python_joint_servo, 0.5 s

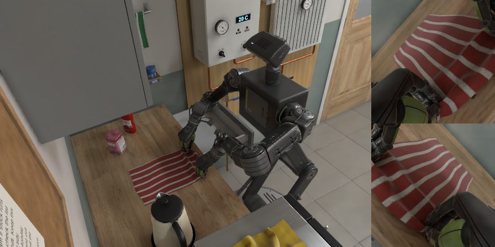R joints 13 41 -26 136 29 -87 33, 385 -174 927, 1 1 -100, 96 27 1, 0, tips 16 46 121, 24 56 126, 4 54 125, -12 49 121, -27 51 109. L joints 97 21 -120 125 38 -68 104, 395 13 926, 1 0 -100, -95 30 -1, 0, tips 17 -47 120, 21 -59 125, 3 -53 123, -12 -52 121, -28 -54 109. Torso joints 469. Base. Camera 802 875 2002, -29 -73 -62, -90 43 -9
right.servo_j([0.234, 0.715, -0.458, 2.371, 0.499, -1.513, 0.570])
right.gripper.move(0.000)
right.move_thumb(0.016, 0.046, 0.121)
right.move_index(0.024, 0.056, 0.126)
right.move_middle(0.004, 0.054, 0.125)
right.move_ring(-0.012, 0.049, 0.121)
right.move_little(-0.027, 0.051, 0.109)
left.servo_j([1.686, 0.374, -2.093, 2.174, 0.656, -1.180, 1.815])
left.gripper.move(0.000)
left.move_thumb(0.017, -0.047, 0.120)
left.move_index(0.021, -0.059, 0.125)
left.move_middle(0.003, -0.053, 0.123)
left.move_ring(-0.012, -0.052, 0.121)
left.move_little(-0.028, -0.054, 0.109)
torso.move(0.469)
base.move(0.000, 0.000, 0.000)

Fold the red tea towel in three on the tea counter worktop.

right.servo_j([0.399, 0.680, -0.432, 2.352, 0.629, -1.664, 0.569])
right.move_thumb(0.019, 0.070, 0.108)
right.move_index(0.019, 0.037, 0.117)
right.move_middle(0.004, 0.046, 0.121)
left.servo_j([1.784, 0.402, -2.029, 2.146, 0.849, -1.133, 1.700])
left.move_thumb(0.019, -0.069, 0.108)
left.move_index(0.020, -0.039, 0.117)
left.move_middle(0.004, -0.047, 0.121)
left.move_ring(-0.012, -0.051, 0.121)
left.move_little(-0.028, -0.053, 0.109)
